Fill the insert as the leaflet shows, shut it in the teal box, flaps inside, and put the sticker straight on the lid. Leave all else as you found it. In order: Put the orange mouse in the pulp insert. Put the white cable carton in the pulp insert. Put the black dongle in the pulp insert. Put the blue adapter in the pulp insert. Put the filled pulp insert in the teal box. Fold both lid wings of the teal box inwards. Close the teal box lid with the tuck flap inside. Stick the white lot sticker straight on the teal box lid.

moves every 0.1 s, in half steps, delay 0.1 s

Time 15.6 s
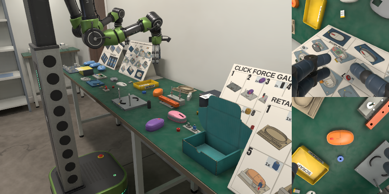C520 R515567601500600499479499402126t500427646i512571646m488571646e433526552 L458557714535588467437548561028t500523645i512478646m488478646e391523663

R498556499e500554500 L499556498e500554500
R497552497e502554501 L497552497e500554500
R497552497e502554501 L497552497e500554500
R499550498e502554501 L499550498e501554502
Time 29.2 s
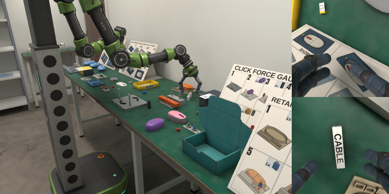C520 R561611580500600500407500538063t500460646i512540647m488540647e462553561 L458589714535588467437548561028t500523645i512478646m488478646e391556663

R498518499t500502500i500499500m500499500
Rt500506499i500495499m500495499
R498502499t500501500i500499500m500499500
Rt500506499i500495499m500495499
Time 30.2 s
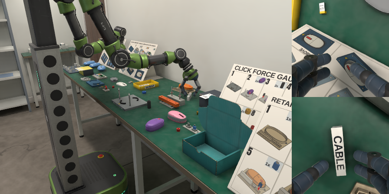C520 R561615580500600500407500538037t500474645i512528646m488528646e462553561 L458589714535588467437548561028t500523645i512478646m488478646e391556663

Rt500504500i500496500m500496500
Rt500504500i500496500m500496500
Rt500504500i500496500m500496500
Rt500504500i500496500m500496500
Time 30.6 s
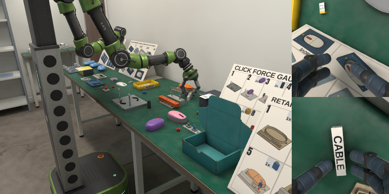C520 R561615580500600500407500538024t500480645i512521646m488521646e462553561 L458589714535588467437548561028t500523645i512478646m488478646e391556663

Rt500504500i500496500m500496500
Rt500504500i500496500m500496500
Rt500504500i500496500m500496500
Rt500504500i500496500m500496500
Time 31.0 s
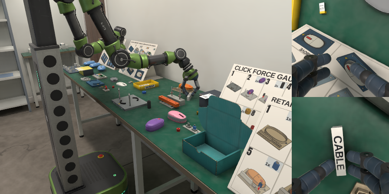C520 R561615580500600500407500538015t500485645i512517646m488517646e462553561 L458589714535588467437548561028t500523645i512478646m488478646e391556663

Rt500504500i500496500m500496500
Rt500499500i500499500m500499500
Rt500503498i500498499m500499499
Rt500506497i500496498m500496498
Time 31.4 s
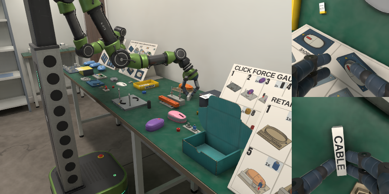C520 R561615580500600500407500538012t500486646i512515647m488515647e462553561 L458589714535588467437548561028t500523645i512478646m488478646e391556663

Rt500509496i500495498m500495498
Rt500508497m500494498
R498490499i500495498
R498474499
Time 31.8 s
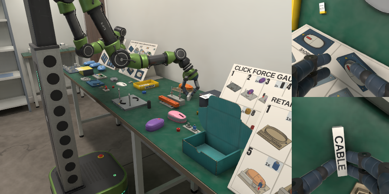C520 R561615580500600500407500538010t500488644i512515646m488515646e462553561 L458589714535588467437548561028t500523645i512478646m488478646e391556663

R497456503499500496500t500506498i500494498
R494446509493500488500
R490454516485496471500
R483476524473494454500
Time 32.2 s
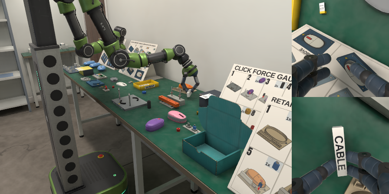C520 R561609581504600498408505538010t500488644i512514646m488514646e461554561 L458589714535588467437548561028t500523645i512478646m488478646e391556663

R479494525463490438500
R478500521456484430500
R477498515454478430500
R477492508453474429500
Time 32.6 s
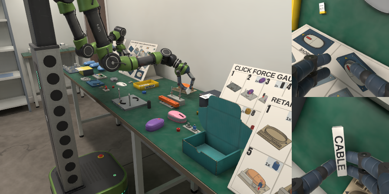C520 R559607583532593481412536530010t500487645i512514646m488514646e449557561 L458589714535588467437548561028t500523645i512478646m488478646e391556663

R475488508454470432500
R474484512456464432500
R470482519459454435500
R464484528462446440500
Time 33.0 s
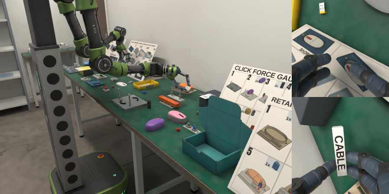C520 R556604584571562467434575499010t500487645i512514646m488514646e438559556 L458589714535588467437548561028t500523645i512478646m488478646e391556663

R455492538469436452500
R442502547477426469500
R438514548486424498500
R439520542496432530500
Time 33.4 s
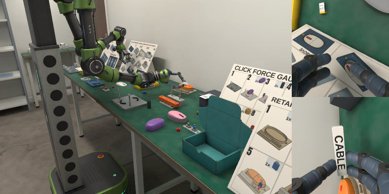C520 R550602591592537489461586467010t500487645i512514646m488514646e428559550 L458590714535588467437548561028t500523645i512478646m488478646e391556663

R450520532500448556500
R462514527501462573500
R469508531499472581500
R470504535494478585500
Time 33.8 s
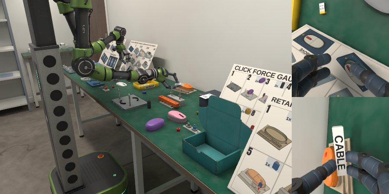C520 R542605599576563515449572453010t500487645i512514646m488514646e418558544 L458589714535588467437548561028t500523645i512478646m488478646e391556663

R471500540488482586500
R469496537480484584500
R471490532475484580500
R475482524472486573500
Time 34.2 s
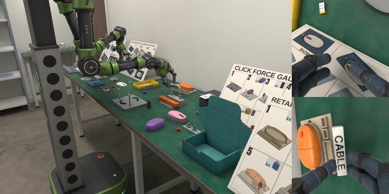C520 R537607605537591516428539443010t500487645i512514646m488514646e424559548 L458589714535588467437548561028t500523645i512478646m488478646e391556663

R481478518473488561500
R487478511477492548500
R492482506484494531500
hold
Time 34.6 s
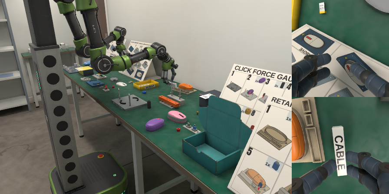C520 R534604608505600504424506436010t500487645i512514646m488514646e439559556 L458590714535588467437548561028t500523645i512478646m488478646e391556663

R498494501496498507500
R498496499
hold
hold
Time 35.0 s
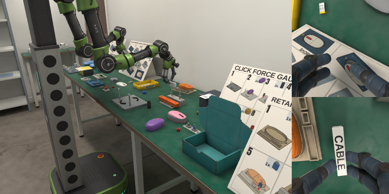C520 R533603608500600501424500435010t500487645i512514646m488514646e443558558 L458589714535588467437548561028t500523645i512478646m488478646e391556663

R511500511
R527504524500502500500
R547506541
R558510553
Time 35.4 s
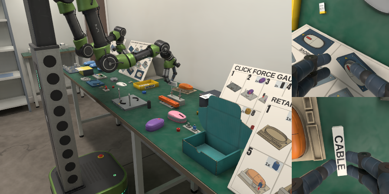C520 R535603610500600501424500435010t500487645i512514646m488514646e445558559 L458589714535588467437548561028t500523645i512478646m488478646e391556663

R553520549
R540534536
R520542518
R509542506
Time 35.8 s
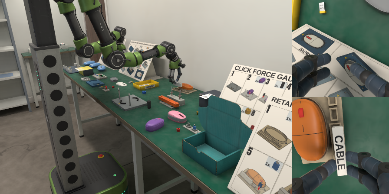C520 R544606618499600500424500435010t500487645i512514646m488514646e455555565 L458590714535588467437548561028t500523645i512478646m488478646e391556663

R501536502
R500528500
R498518499
hold
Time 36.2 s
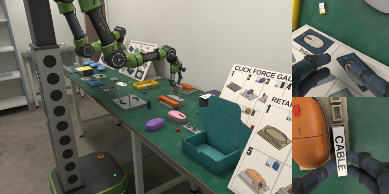C520 R545613619500600501424500435009t500488644i512515646m488515646e456555565 L458589714535588467437548561028t500523645i512478646m488478646e391556663

hold
hold
hold
Rt500504499i500492497
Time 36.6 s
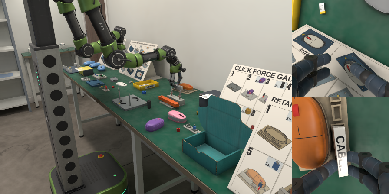C520 R545613619500600501424500435009t500489644i512515646m488515646e456555565 L458589714535588467437548561028t500523645i512478646m488478646e391556663

Rt500502500i500496499m500496499
R499506498t500500499i500500501m500499500
Rt500499500i500502500m500502500
Rt500498500
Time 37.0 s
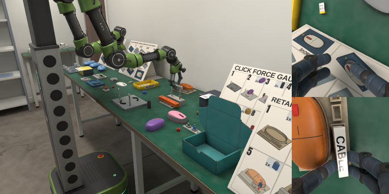C520 R545614619500600501424500435011t500488644i512516647m488516646e456555565 L458589714535588467437548561028t500523645i512478646m488478646e391556663

Rt500499500
hold
R497498497
hold
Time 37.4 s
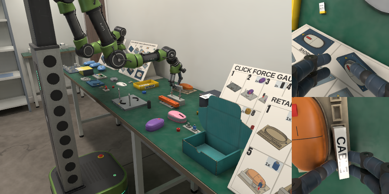C520 R545614618500600501424500435014t500487644i512517646m488517646e456555565 L458589714535588467437548561028t500523645i512478646m488478646e391556663

R497488497
R497472497
R505452489500498500500i500499500m500499500
R519436476499494502500
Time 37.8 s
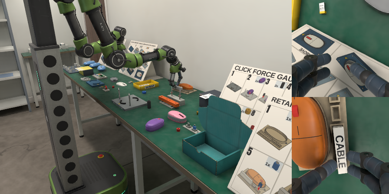C520 R545612618500600501424500435013t500487644i512517646m488517646e455555565 L458590714535588467437548561028t500523645i512478646m488478646e391556663

R539434446497488505500t500497501
R563446409495482511500t500496501i500500501
R575462375494476513500t500496501m500501500
R573470350497474512500
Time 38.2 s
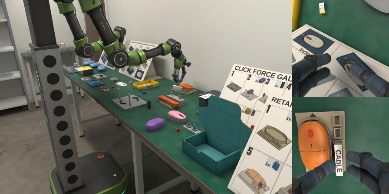C520 R552602608496600499429496430016t500484645i512517647m488516646e460554564 L458589714535588467437548561028t500523645i512478646m488478646e391556663

R558476335497474510500
R538480326498476508500
R518486323498480506500
R502492322498482506500
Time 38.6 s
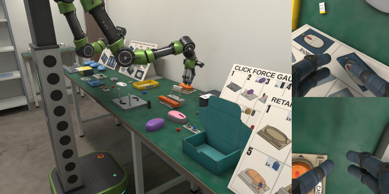C520 R561599581491600496440492421018t500482645i512517647m488517646e469551558 L458589714535588467437548561028t500523645i512478646m488478646e391556663

R487496323499484504500
R474500325499486504500
R461502326501490502500
R453504328502492501500
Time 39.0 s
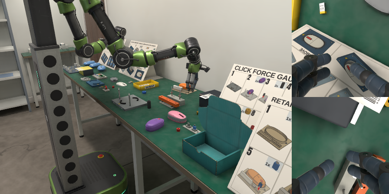C520 R559598556489599496446491416018t500482645i512517647m488517646e470551549 L458589714535588467437548561028t500523645i512478646m488478646e391556663

R448506329504494499500
R448508331505496495500
R452506332506498493500
R462504333505500491500
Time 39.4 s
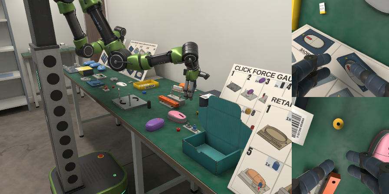C520 R551600524491600498450494414018t500482645i512517647m488517646e466552540 L458589714535588467437548561028t500523645i512478646m488478646e391556663

R473498344503500488500
R487496362501500490500
R494494391501502490500
R499492419
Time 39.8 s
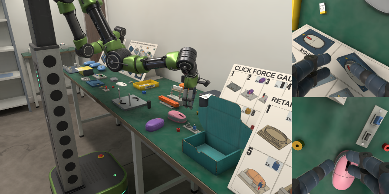C520 R547600499497600501450499414018t500482645i512517647m488517646e466550530 L458589714535588467437548561028t500523645i512478646m488478646e391556663

R499494448499502496500
R499496473499500498500
R499496489
hold
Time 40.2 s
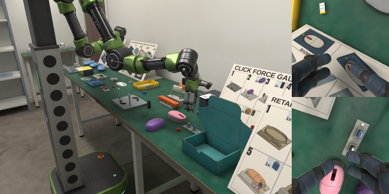C520 R547599491499600501449500414018t500482645i512517647m488517646e467548525 L458589714535588467437548561028t500523645i512478646m488478646e391556663

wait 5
R497498503
hold
hold
hold
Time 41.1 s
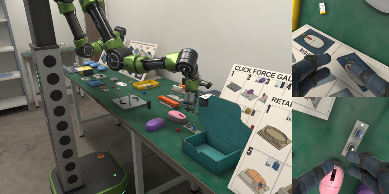C520 R547599491499600501449500414018t500482645i512517647m488517646e467548525 L458589714535588467437548561028t500523645i512478646m488478646e391556663

R492508492t500495501i500505500m500504501
R486522484
R480540474t500496500
R479552472m500502500
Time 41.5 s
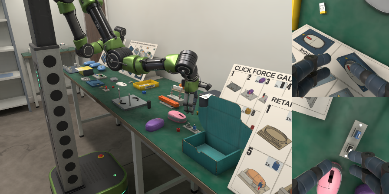C520 R546601489499600501449500414025t500478646i512521647m488520647e467548525 L458589714535588467437548561028t500523645i512478646m488478646e391556663

R481560476
R486558484
R491550494
R494540498
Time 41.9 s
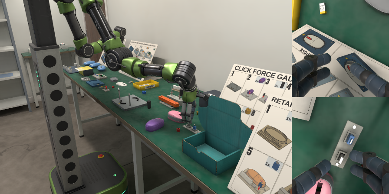C520 R543611486499600501449500414027t500478645i512522647m488522647e467547523 L458589714535588467437548561028t500523645i512478646m488478646e391556663

R496524499
R496512501
hold
hold
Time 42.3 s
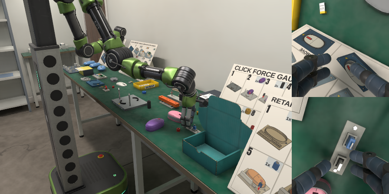C520 R543616485499600501449500414027t500478645i512522647m488522647e467547523 L458589714535588467437548561028t500523645i512478646m488478646e391556663

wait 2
Rt500504501i500494500m500494500
Rt500504501
Rt500505500i500494500m500494500
Rt500506500i500494500m500494500
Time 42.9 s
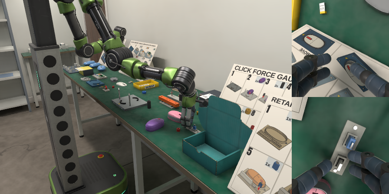C520 R543616485499600501449500414023t500479646i512519647m488519647e467547523 L458589714535588467437548561028t500523645i512478646m488478646e391556663

Rt500506500i500494500m500494500
Rt500506500i500494500m500494500
Rt500506499i500493499m500494499
Rt500506499i500493499m500494499
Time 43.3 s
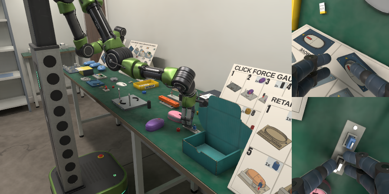C520 R543616485499600501449500414007t500487646i512511647m488511647e467547523 L458589714535588467437548561028t500523645i512478646m488478646e391556663

Rt500506500m500494500
R498498499t500501500i500499500m500499500
R498490499t500504498i500497499m500498499
R498478499t500505497i500497498m500498498
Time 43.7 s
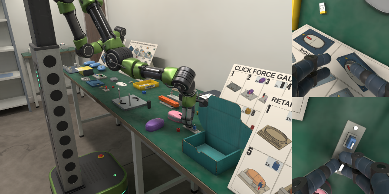C520 R543615486499600501449500414000t500490646i512507647m488507647e467547523 L458589714535588467437548561028t500523645i512478646m488478646e391556663

R500456506t500503498i500498499m500499499
R502434515t500503499i500498499m500498499
R510426542498498499500t500502500m500497499
R519428575498496499500
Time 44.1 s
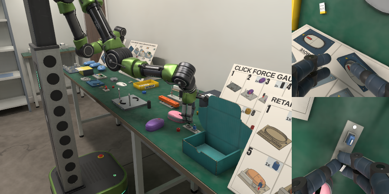C520 R543610486499600500449500414000t500492645i512504646m488507646e466548524 L458589714535588467437548561028t500523645i512478646m488478646e391556663

R526440606498494499500
R526454627499494502500
R524466637499494502500m500496499
R520478642t500503499i500499500
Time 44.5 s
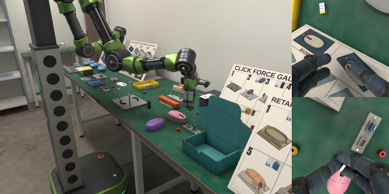C520 R547600501499600499451499413000t500492645i512504646m488507646e465550531 L458589714535588467437548561028t500523645i512478646m488478646e391556663

R518486641500494500500
R518494643t500502499
R520496642502494501500
R522500642502494501500
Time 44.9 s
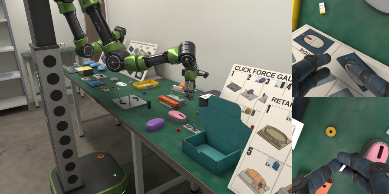C520 R551597521499600498454498411000t500492645i512504646m488507647e463552539 L458589714535588467437548561028t500523645i512478646m488478646e391556663

R526500642502492501500
R526502642
R524504643502492499500
R520508644502492499500
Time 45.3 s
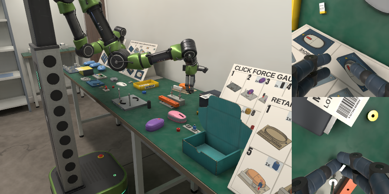C520 R556597547498600499457498410000t500492645i512504646m488506647e465553546 L458589714535588467437548561028t500523645i512478646m488478646e391556663

R508514643502492499500
R493518641502494499500
R476522630
R459524613502496499500
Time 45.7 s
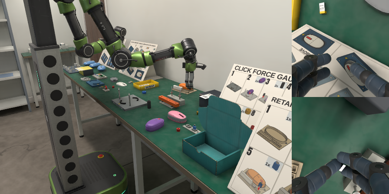C520 R559599568498600499461498408000t500492645i512504646m488506647e467552553 L458589714535588467437548561028t500523645i512478646m488478646e391556663

R453522591
R460518566503498497500
R470510542
R484506521
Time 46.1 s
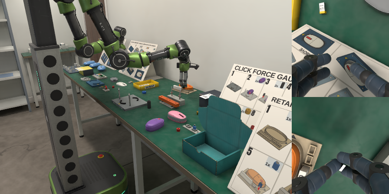C520 R553603588499600500463499407000t500492645i512504646m488506647e462554557 L458589714535588467437548561028t500523645i512478646m488478646e391556663

hold
hold
hold
R498498499
